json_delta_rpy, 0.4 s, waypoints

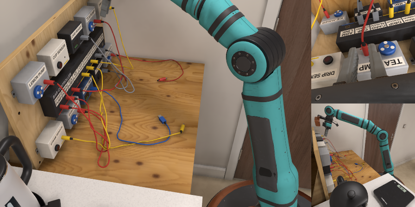R 557 -619 310, 30 -12 -95, 36 93 0, 19. Camera 555 428 738, -13 -75 -65, -98 18 -1

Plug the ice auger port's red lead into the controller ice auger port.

{"arm": {"position": {"x": -11.0, "y": 3.2, "z": -2.5}, "rotation": {"roll": 0.1, "pitch": 0.3, "yaw": 0.5}, "grip": 0.13}}
